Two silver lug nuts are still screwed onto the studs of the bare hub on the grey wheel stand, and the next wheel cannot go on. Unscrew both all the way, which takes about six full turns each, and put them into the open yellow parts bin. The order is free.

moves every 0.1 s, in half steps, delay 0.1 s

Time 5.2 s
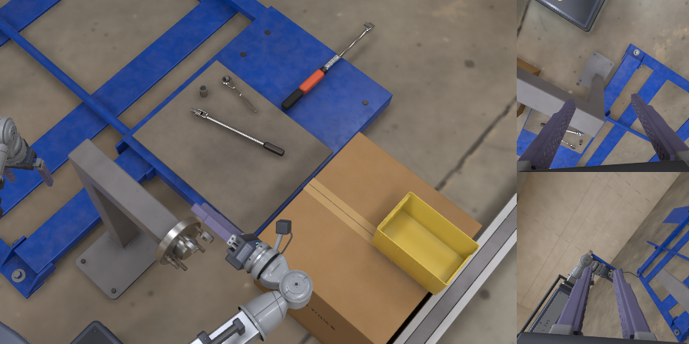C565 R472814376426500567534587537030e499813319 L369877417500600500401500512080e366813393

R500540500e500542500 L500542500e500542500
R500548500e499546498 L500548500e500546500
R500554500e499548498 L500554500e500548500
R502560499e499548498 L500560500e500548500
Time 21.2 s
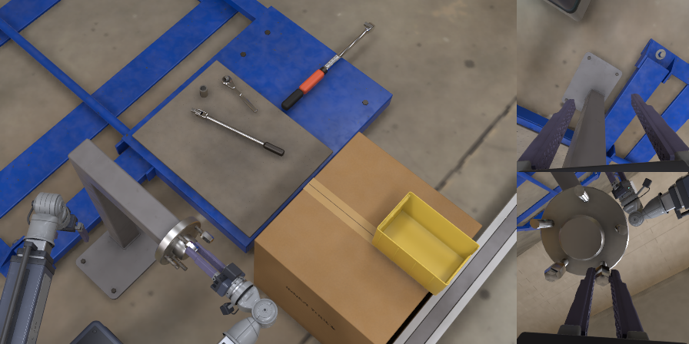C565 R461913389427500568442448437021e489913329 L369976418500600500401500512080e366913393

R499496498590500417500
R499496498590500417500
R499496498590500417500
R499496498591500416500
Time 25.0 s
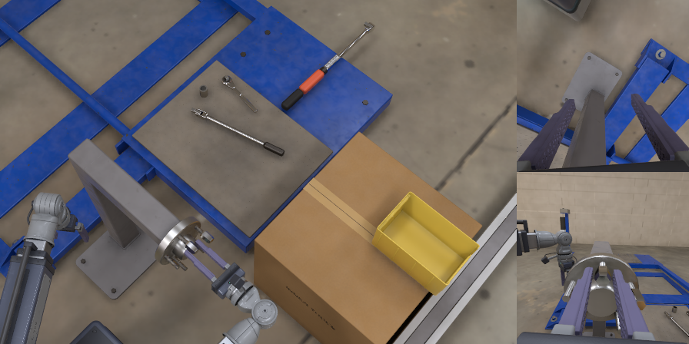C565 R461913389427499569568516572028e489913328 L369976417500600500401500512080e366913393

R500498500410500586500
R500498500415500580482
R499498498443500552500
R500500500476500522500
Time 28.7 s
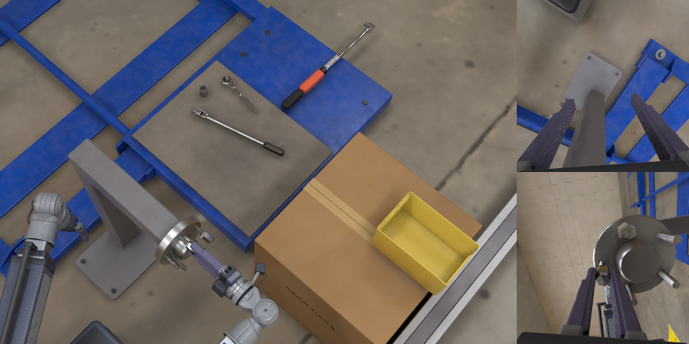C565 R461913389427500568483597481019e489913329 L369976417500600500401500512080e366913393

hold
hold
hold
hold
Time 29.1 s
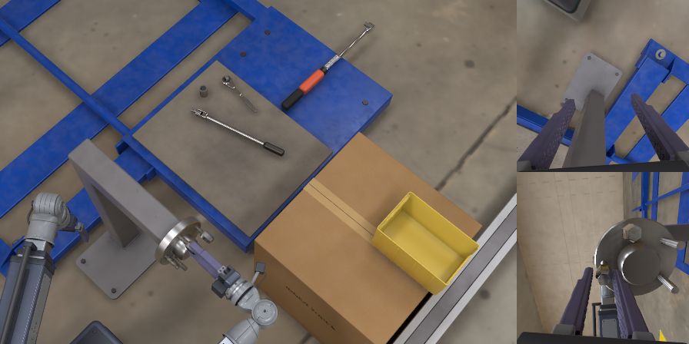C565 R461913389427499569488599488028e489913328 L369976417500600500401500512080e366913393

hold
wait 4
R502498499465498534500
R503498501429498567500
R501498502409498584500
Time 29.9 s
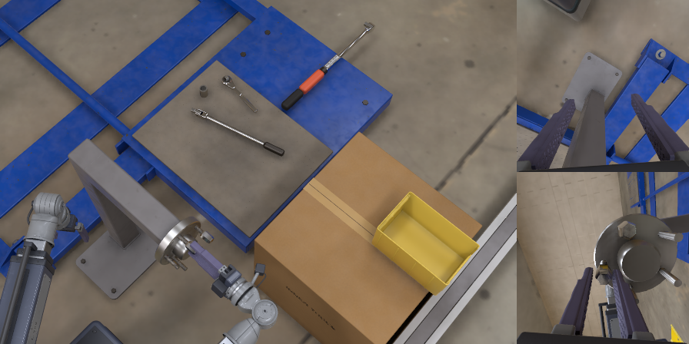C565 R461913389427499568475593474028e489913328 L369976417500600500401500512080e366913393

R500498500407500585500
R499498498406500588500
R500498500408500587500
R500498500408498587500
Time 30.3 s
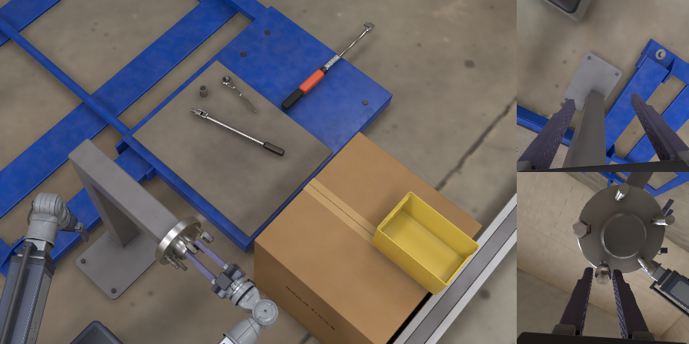C565 R461913389427499568435532431028e489913328 L369976417500600500401500512080e366913393

R500500500407498585500
R500500500407498585500
R500498500407500585500
R500498500406500588500
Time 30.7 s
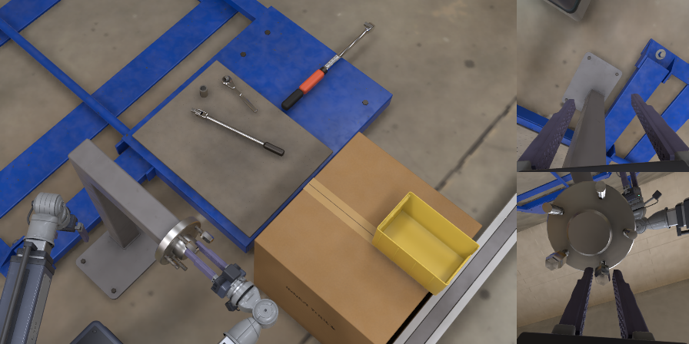C565 R461913389427500568442449437028e489913329 L369976417500600500401500512080e366913393

R500498500406500588500
R500498500406498588500
R500498500408498587500
R500498500408500587500
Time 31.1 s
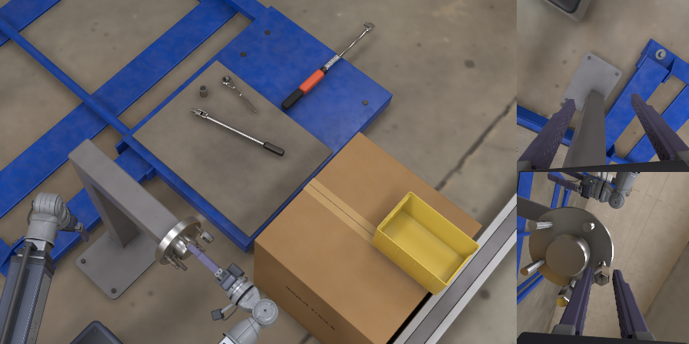C565 R461913389427499568490401488028e489913329 L369976417500600500401500512080e366913393

R500498500408500587500
R501498497406500588500
R502498499408498587500
R502498499406498588500
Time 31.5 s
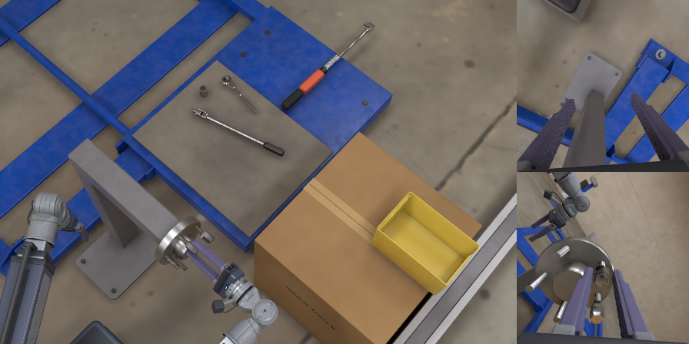C565 R461913389427499568545424548028e489913328 L369976417500600500401500512080e366913393

R500498500408500587500
R499498498408500587500
R500498500406500588500
R500500500406500588500
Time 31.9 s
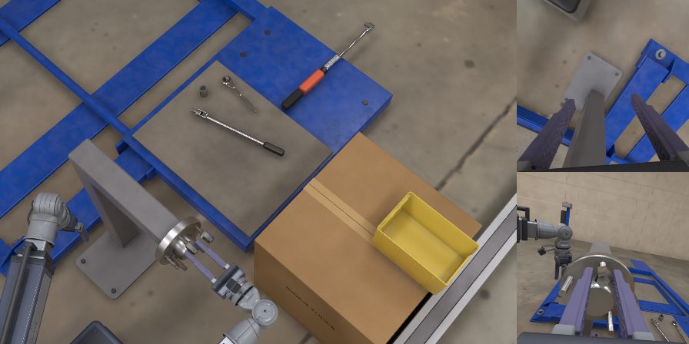C565 R461913389427499568568502573028e489913328 L369976417500600500401500512080e366913393

R500500500414500581482
R499498498442500554500
R500498500
R500498500496500505500
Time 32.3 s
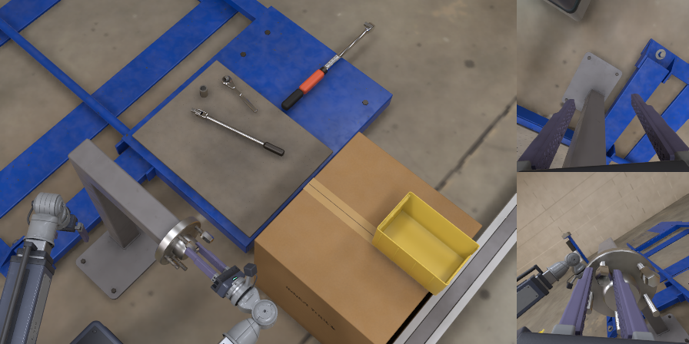C565 R461913389427500569553563556028e489913328 L369976417500600500401500512080e366913393

hold
hold
hold
hold
R499496498506500494500
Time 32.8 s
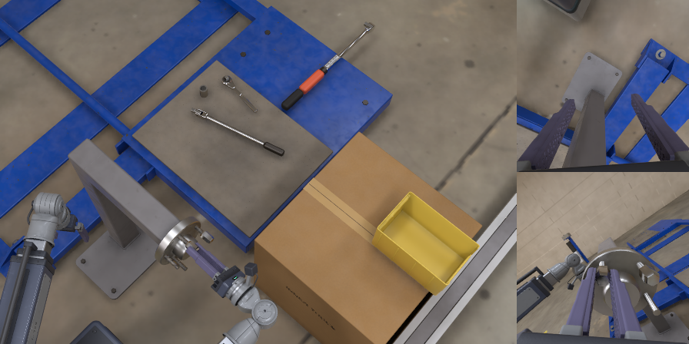C565 R461913389427500569553564556019e489913328 L369976417500600500401500512080e366913393

R499496498536500468500
R499496498568500436500
R499496498588500418500
R499496498590500414500
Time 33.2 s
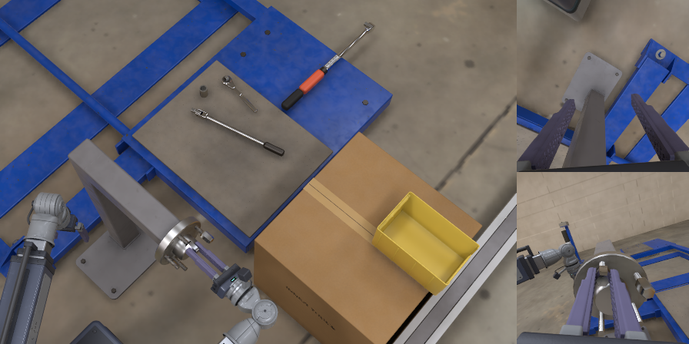C565 R461913389427499569566528570019e489913328 L369976418500600500401500512080e366913393

R499496498594500412500
R499496498594500412500
R500496500594500412500
R500496500593500415500
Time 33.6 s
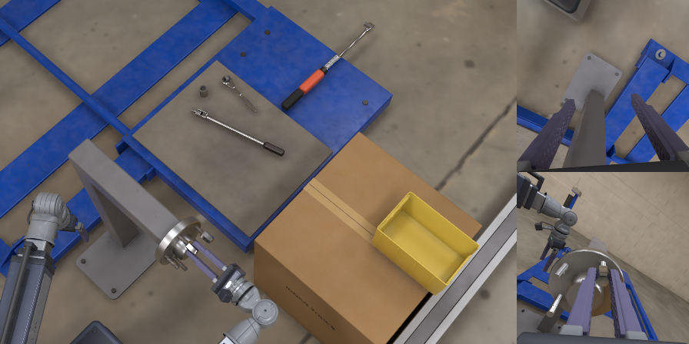C565 R461913389427500568557445561019e489913328 L369976418500600500401500512080e366913393

R502496499595502414500
R502496499593502415500
R502496499595502414500
R502496499593502415500
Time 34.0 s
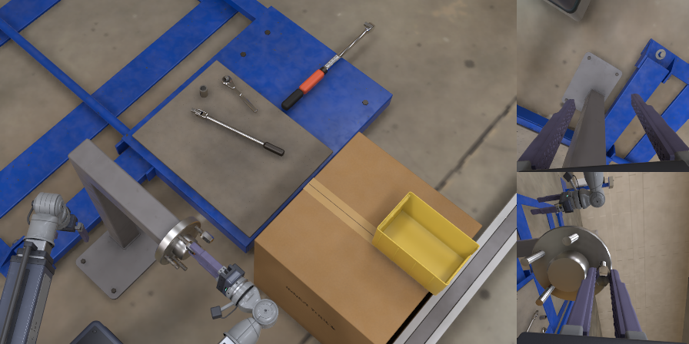C565 R461913389426500568508401508019e489913329 L369976418500600500401500512080e366913393

R502496499595502414500
R502496499595502414500
R502496499595502414500
R502494499593502415500
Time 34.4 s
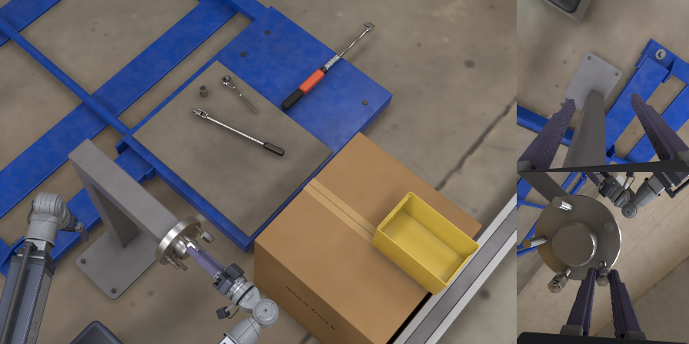C565 R461914389426500568453427449019e490913329 L369976418500600500401500512080e366913393

R502494499593502415500
R502494499593502415500
R502494499595502414500
R502494499595502414500
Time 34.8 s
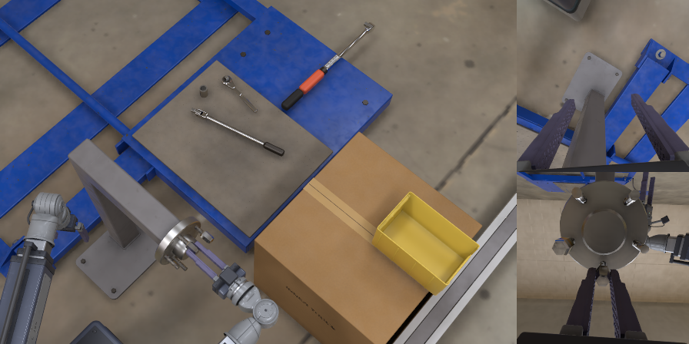C565 R461914389426500568432505427019e490913329 L369976418500600500401500512080e366913393

R502494499593502415500
R501494497593502415500
R501494497593502415500
R501494497589502420515
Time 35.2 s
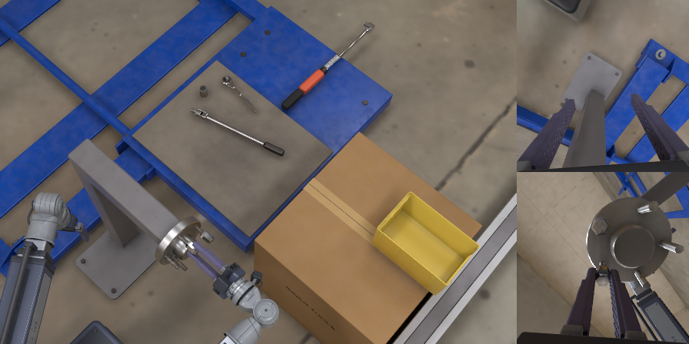C565 R461913389427500568459580456019e490913329 L369976418500600500401500512080e366913393

R501496497560502445509
R501496497529502475500
hold
hold
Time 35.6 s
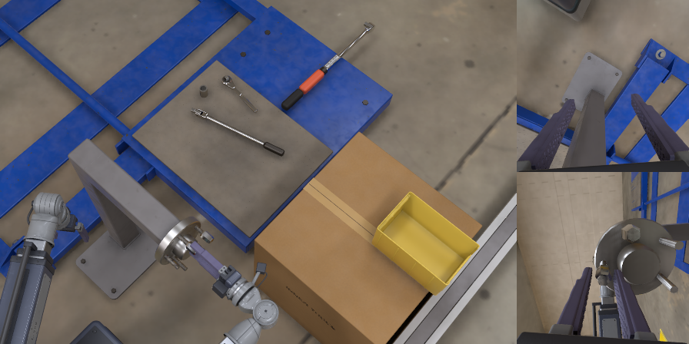C565 R462913389427500568488599488031e490913328 L369976417500600500401500512080e366913393

R500498500500500500500
hold
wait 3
R500500500464500532500
R499500498429498567500
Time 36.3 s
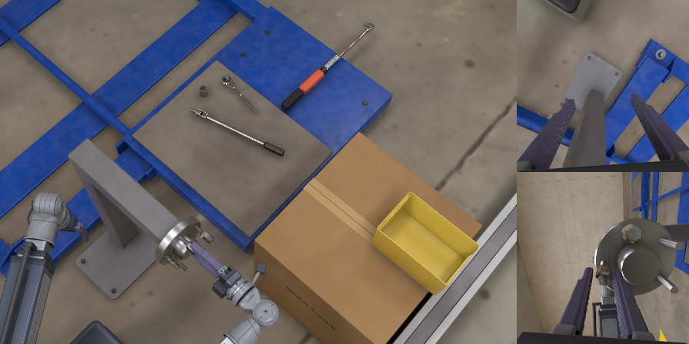C565 R462913389427499568487598487028e489913328 L369976417500600500401500512080e366913393

R499498498410498586500
R500498500408500587500
R500498500408500587500
R500500500406498588500
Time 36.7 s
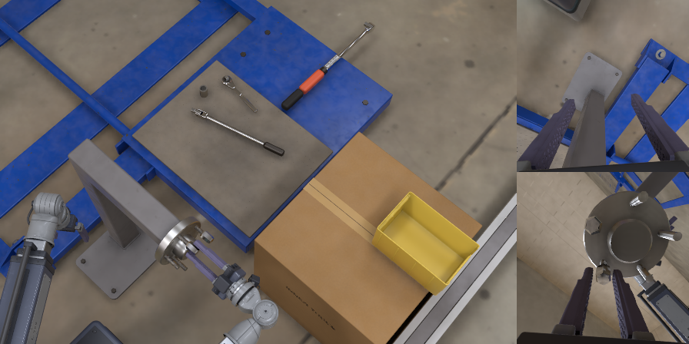C565 R461913389427499568442553438028e489913328 L369976417500600500401500512080e366913393

R500498500406498588500
R500500500406498588500
R500498500408500587500
R500498500407500585500
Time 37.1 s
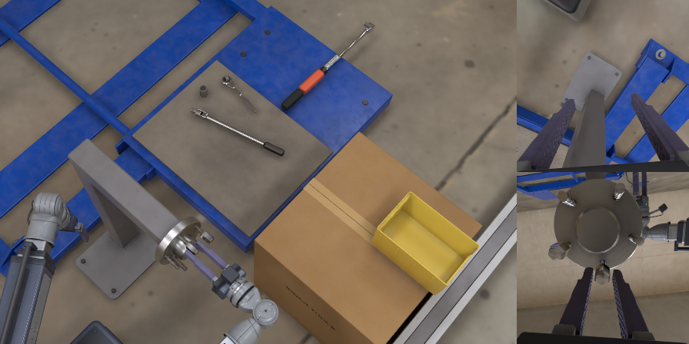C565 R461913389427499568436468430028e490913328 L369976417500600500401500512080e366913393

R500498500408500587500
R500498500408498587500
R502498499406498588500
R502498499406498588500
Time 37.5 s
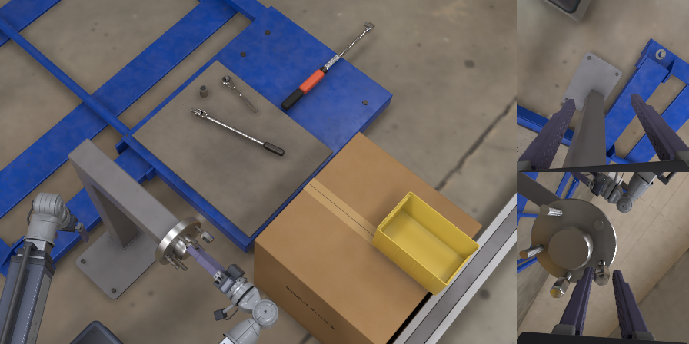C565 R461913389427499568468412465028e489913328 L369976417500600500401500512080e366913393

R500498500408500587500
R500498500408500587500
R500498500408500587500
R500498500406498588500
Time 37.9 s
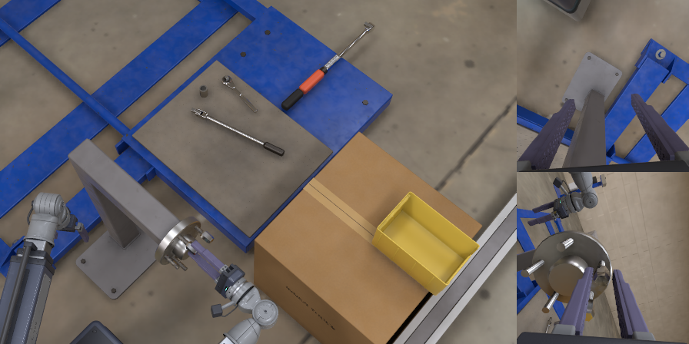C565 R461913389427499568533412534028e489913328 L369976417500600500401500512080e366913393

R500498500408498587500
R500498500408500587500
R502498499408500587500
R502500499408500587500
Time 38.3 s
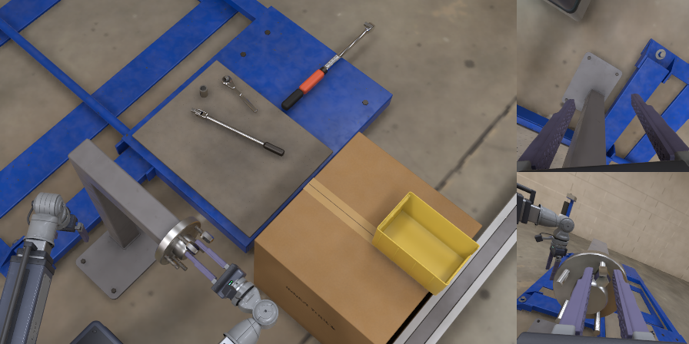C565 R461913389427499568567480571028e489913328 L369976417500600500401500512080e366913393

R502500499408498587500
R500500500412500582482
R500498500443500555500
R499498498474500523500
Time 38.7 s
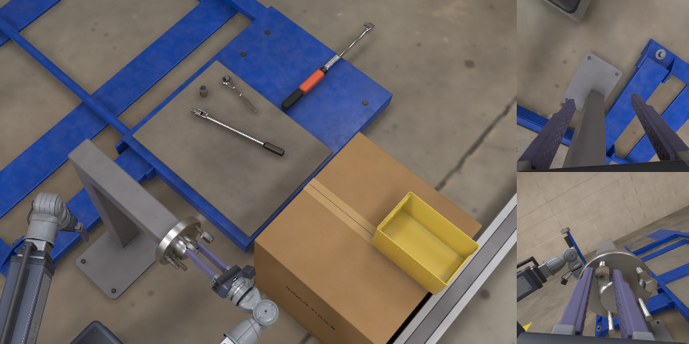C565 R462913389427500569555558559028e490913328 L369976417500600500401500512080e366913393

hold
hold
hold
R499496498507500493500
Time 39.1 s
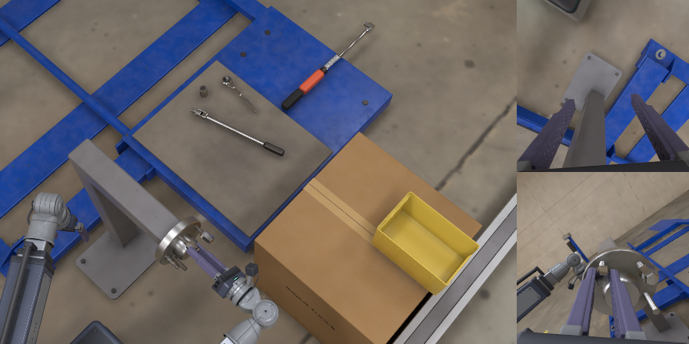C565 R462913389427500569552564556019e489913328 L369976417500600500401500512080e366913393

R499496498536500468500
R499496498568500436500
R499496498588500418500
R499496498592500413500
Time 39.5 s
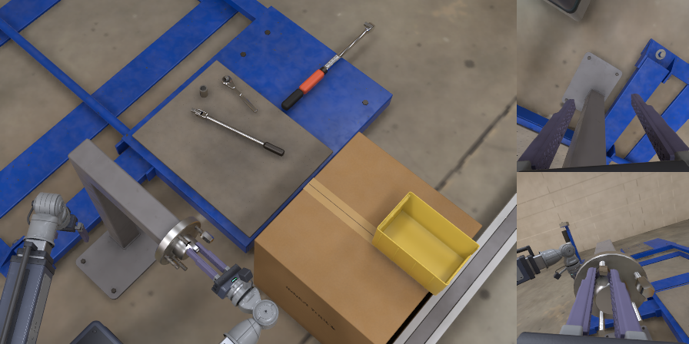C565 R462913389427499568566528570019e489913328 L369976417500600500401500512080e366913393

R499496498594500412500
R500496500594502412500
R500496500592502413500
R500496500593502415500
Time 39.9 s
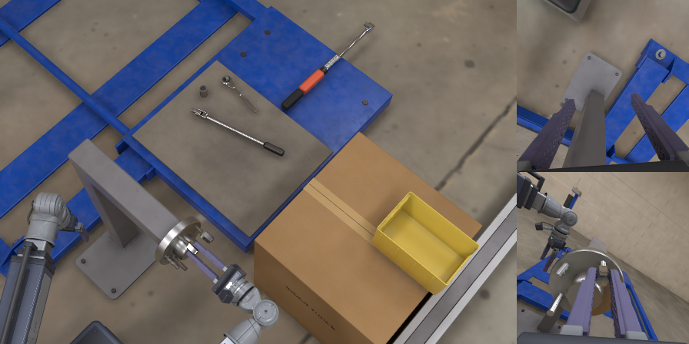C565 R461913389427500568557444561019e490913328 L369976417500600500401500512080e366913393

R500496500593502415500
R500496500593502415500
R500496500593502415500
R500496500593502415500
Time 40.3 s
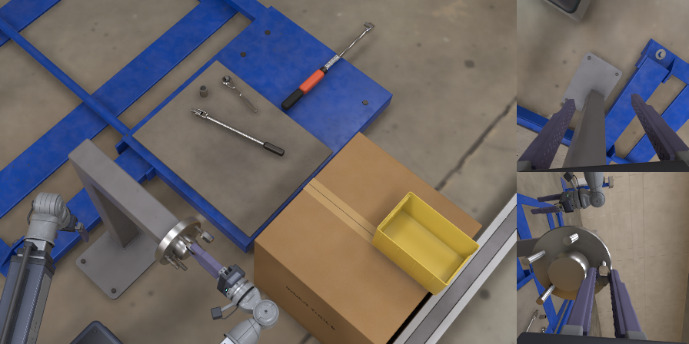C565 R461913388427500568508401508019e490913328 L369976418500600500401500512080e366913393

R500496500595502414500
R500496500595502414500
R500494500595502414500
R500494500595500414500
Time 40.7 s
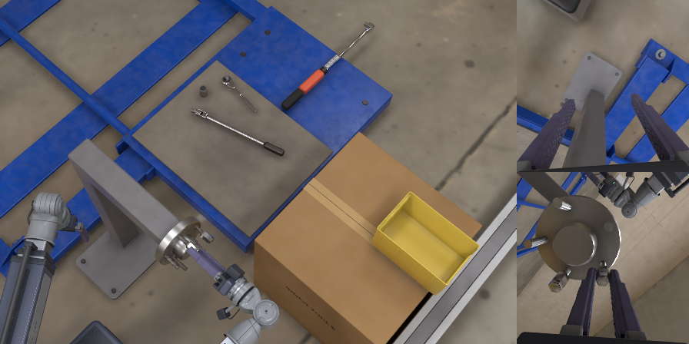C565 R462914389427500568453427450019e490913328 L369976418500600500401500512080e366913393

R500494500593500415500
R500494500593502415500
R500494500595502414500
R500494500595502414500
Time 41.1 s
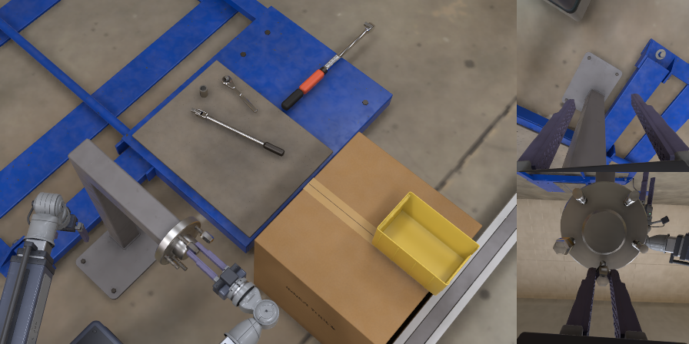C565 R462914389427500568432506427019e490913328 L369976418500600500401500512080e366913393

R499494498593502415500
R499494498593502415500
R499494498593500415500
R499494498587500421514
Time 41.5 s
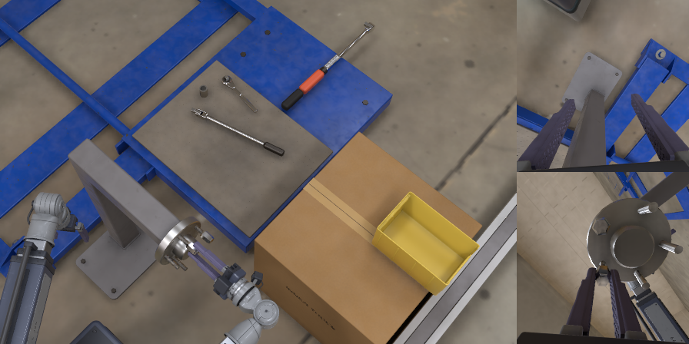C565 R462913389427500568459580456019e490913328 L369976418500600500401500512080e366913393

R499496498560500445509
R499496498529500475500
R499498498
hold
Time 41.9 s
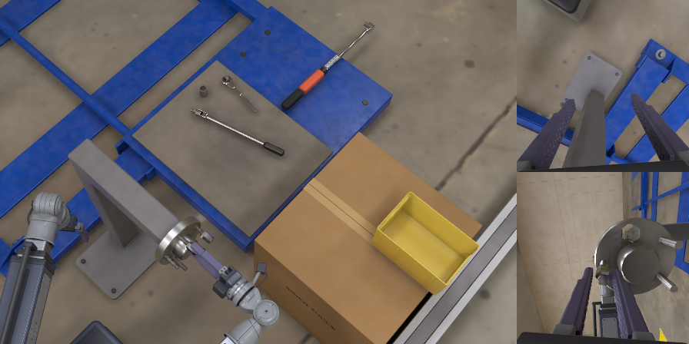C565 R462913388427500568488599488028e490913328 L369976417500600500401500512080e366913393

hold
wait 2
R500500500464500532500
R500500500429500567500
R502498499410500583500
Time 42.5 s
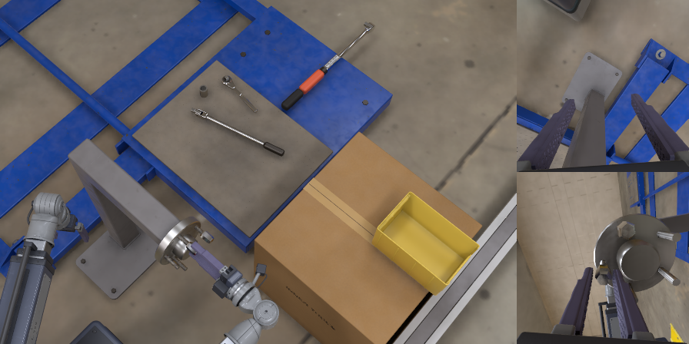C565 R462913388427500568475593473028e490913328 L369976417500600500401500512080e366913393

R502498499408500587500
R502498499406500588500
R500498500408500587500
R500498500408498587500
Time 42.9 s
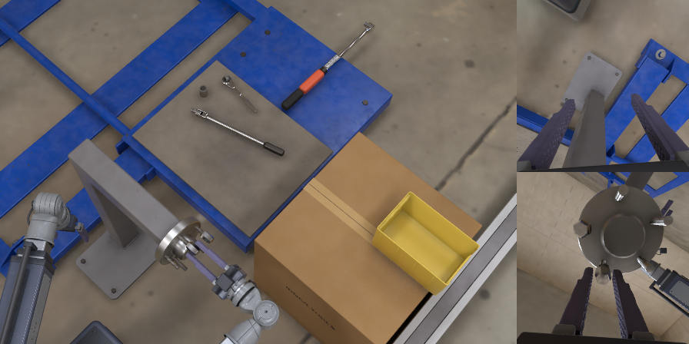C565 R462913388427500568438543434028e490913328 L369976417500600500401500512080e366913393

R500498500408498587500
R500500500408498587500
R500500500407500585500
R500498500408500587500
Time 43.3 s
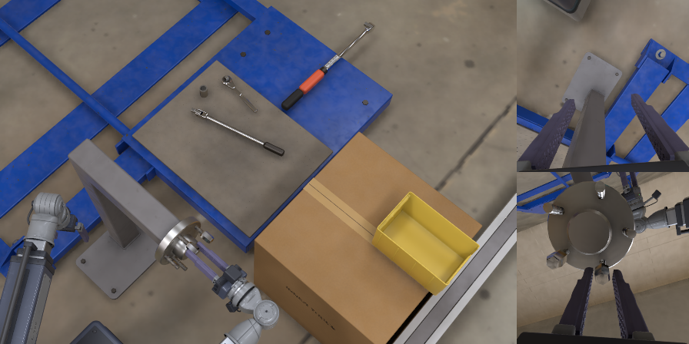C565 R462913388427499568442449437028e490913328 L369976417500600500401500512080e366913393

R500498500408500587500
R500498500408498587500
R500498500406498588500
R500498500406498588500
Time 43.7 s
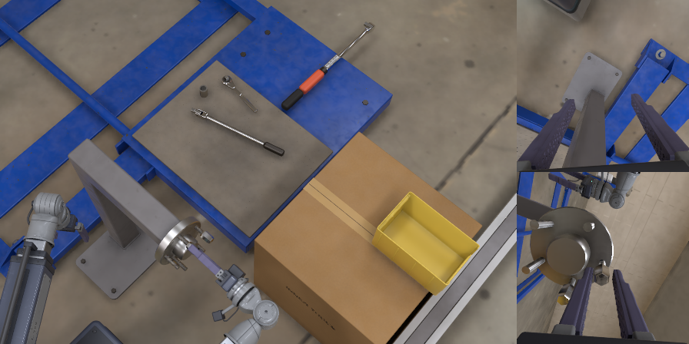C565 R462913389427499568489401488028e490913328 L369976417500600500401500512080e366913393

R500498500406500588500
R502498499410500586500
R502498499410500586500
R500498500408500587500
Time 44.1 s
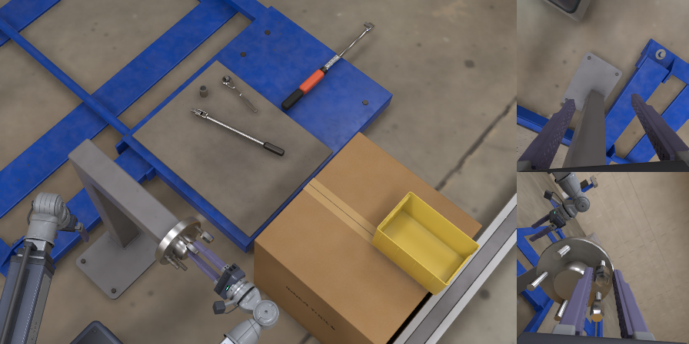C565 R462913388427499568545424547028e490913328 L369976417500600500401500512080e366913393

R500498500406498588500
R499498498406498588500
R500498500406500588500
R500498500408500587500
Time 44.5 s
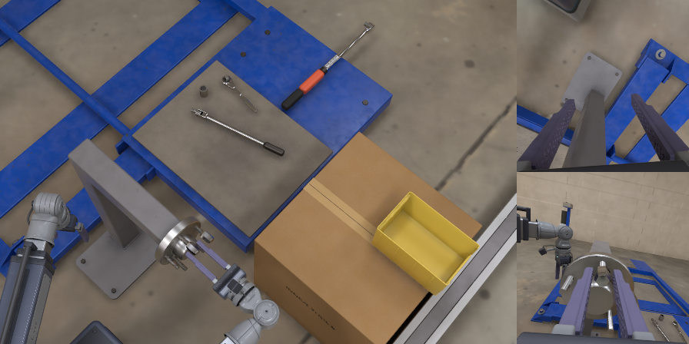C565 R462913388427499568568502573028e490913328 L369976417500600500401500512080e366913393

R500498500414500581482
R500498500442500554500
R500500500474500523500
hold
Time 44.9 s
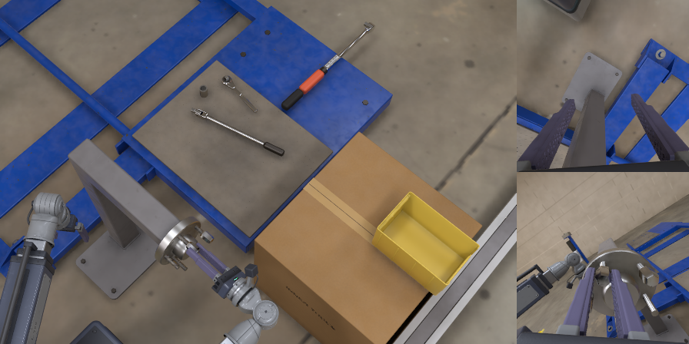C565 R462913389427499569553563557020e490913328 L369976417500600500401500512080e366913393

R499498498
hold
R499498498506500494500
R499498498536500468500
R499498498568500436500
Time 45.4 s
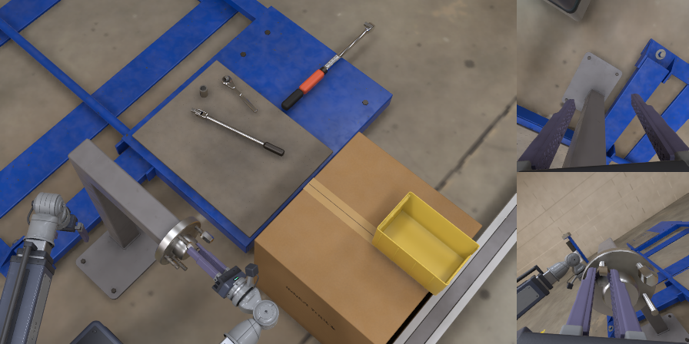C565 R462913389427499569554560558019e490913328 L369976417500600500401500512080e366913393

R501498497588500418500
R501498497592500413500
R502498499592502413500
R502498499594502412500
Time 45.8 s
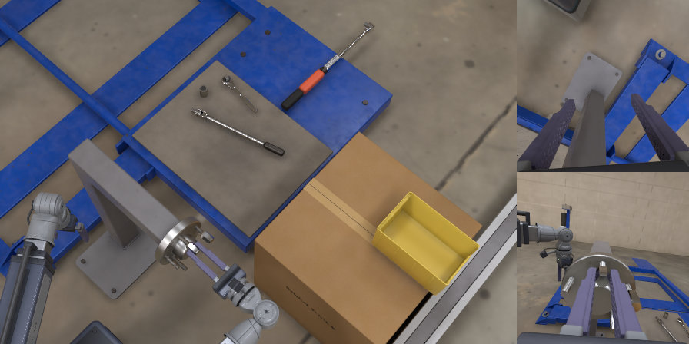C565 R462913388427499568567485572019e490913328 L369976417500600500401500512080e366913393

R502498499594502412500
R503498501594502412500
R504498500593502415500
R504496500593502415500
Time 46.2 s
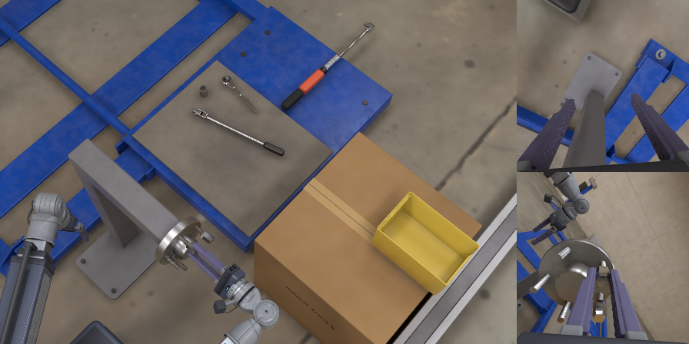C565 R462913388426500568535414538019e490913328 L369976417500600500401500512080e366913393

R504496500595502414500
R504496500595502414500
R504496500595502414500
R504494500595502414500
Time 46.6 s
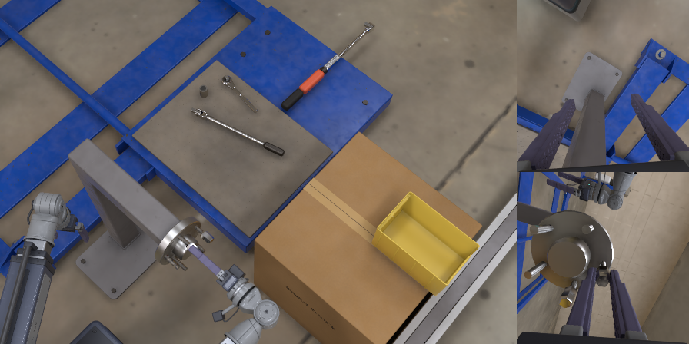C565 R462914388426500567478405476019e490913328 L369976418500600500401500512080e366913393

R503494498595502414500
R505494497595502414500
R505494497595502414500
R505492497596502413500
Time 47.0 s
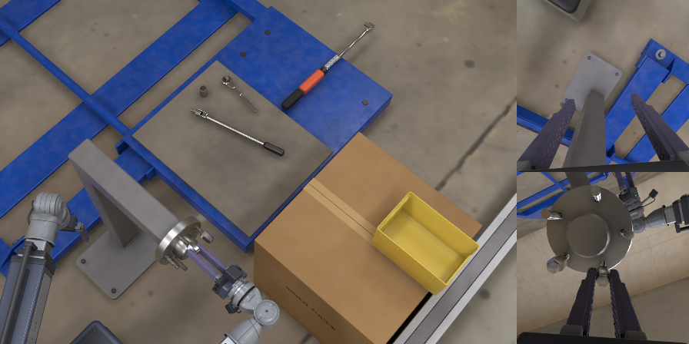C565 R462914388426500568437463432019e490913328 L369976418500600500401500512080e366913393

R505492497596502413500
R504492495596502416500
R504492495595502414500
R504494495593502415500
